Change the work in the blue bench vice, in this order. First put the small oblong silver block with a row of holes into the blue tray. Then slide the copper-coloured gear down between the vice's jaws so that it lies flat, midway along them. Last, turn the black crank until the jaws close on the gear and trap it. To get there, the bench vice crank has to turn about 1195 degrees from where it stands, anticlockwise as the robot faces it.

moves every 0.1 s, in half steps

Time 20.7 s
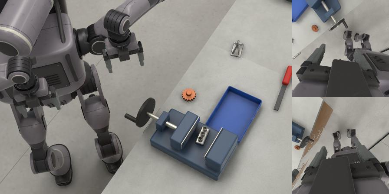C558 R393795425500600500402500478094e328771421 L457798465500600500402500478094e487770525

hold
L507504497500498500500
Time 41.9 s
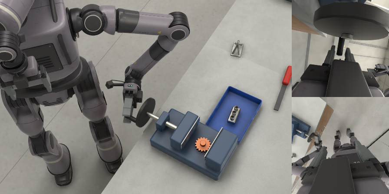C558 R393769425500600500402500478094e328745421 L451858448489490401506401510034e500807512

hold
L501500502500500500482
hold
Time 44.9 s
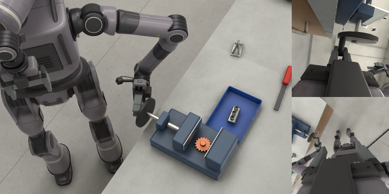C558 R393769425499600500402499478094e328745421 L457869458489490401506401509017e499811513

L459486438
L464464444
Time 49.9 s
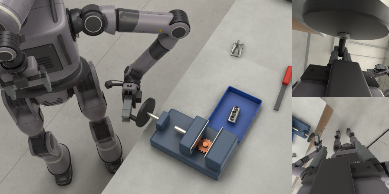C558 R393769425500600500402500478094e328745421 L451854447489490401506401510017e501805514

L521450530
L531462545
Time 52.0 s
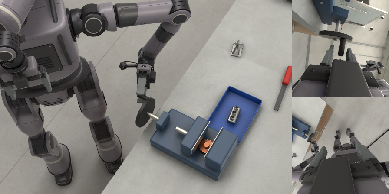C558 R393769425500600500402500478094e328745421 L464854468489489401506401510042e501795522

L501502515
L502504528
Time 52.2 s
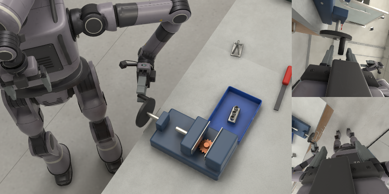C558 R393769425500600500402500478094e328745421 L464854470489490401506401510042e501795522

L504508549
L506508568
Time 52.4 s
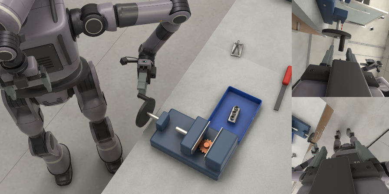C558 R393769425500600500402500478094e328745421 L464855474489490401506401509042e501796522

L508508581
L507506579
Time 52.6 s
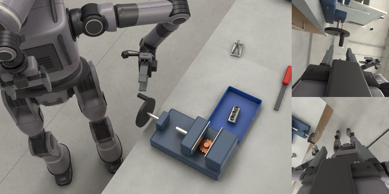C558 R393769425500600500402500478094e328745421 L465856484489490401506401509042e501797523

L505506560
L504504536
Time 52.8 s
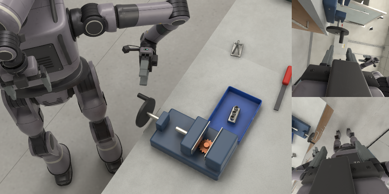C558 R393769425500600500402500478094e328745421 L466856489489490401506401509042e501799523

L502502517
hold
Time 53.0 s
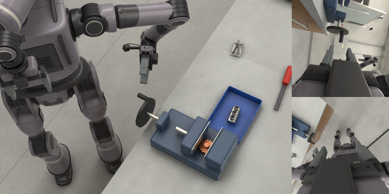C558 R393769425500600500402500478094e328745421 L466857491489490401506401509042e500800523

hold
hold
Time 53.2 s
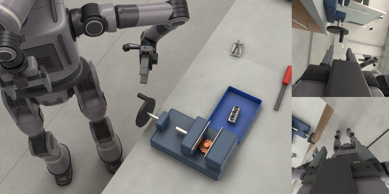C558 R393769425500600500402500478094e328745421 L466857491489490401506401509042e500800523

hold
hold
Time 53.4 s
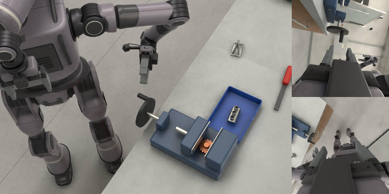C558 R393769425500600500402500478094e328745421 L466857491489490401506401509042e500800523

hold
hold
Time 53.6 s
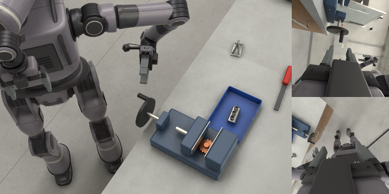C558 R393769425500600500402500478094e328745421 L466857491489490401506401509042e500800523

hold
hold
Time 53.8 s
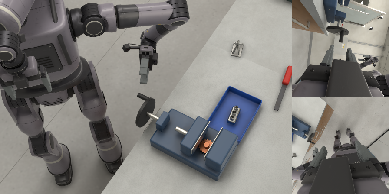C558 R393769425500600500402500478094e328745421 L466857491489490401506401509042e500800523

done
